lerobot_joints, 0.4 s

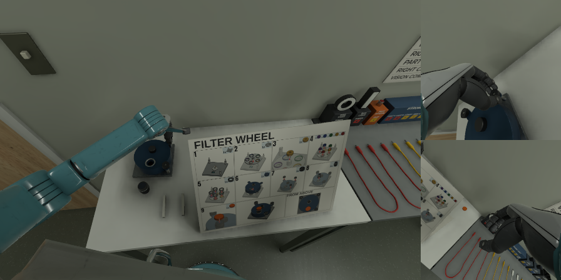R joints 40 57 5 99 71 -98 -11, 467 -438 343, 0 0 -100, 92 39 0, 34, tips 15 22 125, 24 72 125, 6 71 125. L joints 33 32 -42 96 10 -79 61, 526 245 68, 0 0 -100, -93 -36 0, 16, tips 19 -30 125, 24 -61 126, 6 -61 125. Torso joints 372. Base. Head 10 52. Camera 121 14 621, 60 11 -79, 18 -98 0
{"right_j1.pos": 39.5, "right_j2.pos": 56.6, "right_j3.pos": 5.2, "right_j4.pos": 99.4, "right_j5.pos": 71.1, "right_j6.pos": -98.0, "right_j7.pos": -11.2, "right_grip.pos": 36, "right_thumb_x.pos": 15.2, "right_thumb_y.pos": 22.0, "right_thumb_z.pos": 124.6, "right_index_x.pos": 24.2, "right_index_y.pos": 71.7, "right_index_z.pos": 125.5, "right_middle_x.pos": 6.1, "right_middle_y.pos": 71.2, "right_middle_z.pos": 125.2, "left_j1.pos": 33.3, "left_j2.pos": 31.7, "left_j3.pos": -42.1, "left_j4.pos": 96.4, "left_j5.pos": 10.1, "left_j6.pos": -79.1, "left_j7.pos": 61.2, "left_grip.pos": 16, "left_thumb_x.pos": 18.7, "left_thumb_y.pos": -30.4, "left_thumb_z.pos": 124.5, "left_index_x.pos": 24.1, "left_index_y.pos": -61.2, "left_index_z.pos": 125.6, "left_middle_x.pos": 6.5, "left_middle_y.pos": -60.6, "left_middle_z.pos": 124.9, "t1.pos": 371.7, "forward.pos": 0.0, "left.pos": 0.0, "turn_left.pos": 0.0, "pan.pos": 10.3, "tilt.pos": 52.1}

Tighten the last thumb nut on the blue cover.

{"right_j1.pos": 39.6, "right_j2.pos": 56.6, "right_j3.pos": 5.2, "right_j4.pos": 99.4, "right_j5.pos": 71.1, "right_j6.pos": -98.0, "right_j7.pos": -11.2, "right_grip.pos": 36, "right_thumb_x.pos": 15.4, "right_thumb_y.pos": 22.1, "right_thumb_z.pos": 124.3, "right_index_x.pos": 23.8, "right_index_y.pos": 71.6, "right_index_z.pos": 125.2, "right_middle_x.pos": 6.2, "right_middle_y.pos": 71.0, "right_middle_z.pos": 125.2, "left_j1.pos": 33.2, "left_j2.pos": 34.5, "left_j3.pos": -42.5, "left_j4.pos": 97.2, "left_j5.pos": 14.4, "left_j6.pos": -73.8, "left_j7.pos": 54.7, "left_grip.pos": 0, "left_thumb_x.pos": 18.1, "left_thumb_y.pos": -64.5, "left_thumb_z.pos": 109.4, "left_index_x.pos": 21.0, "left_index_y.pos": -44.5, "left_index_z.pos": 119.3, "left_middle_x.pos": 5.6, "left_middle_y.pos": -45.7, "left_middle_z.pos": 117.9, "t1.pos": 371.7, "forward.pos": 0.2, "left.pos": -0.2, "turn_left.pos": 0.0, "pan.pos": 10.3, "tilt.pos": 52.1}
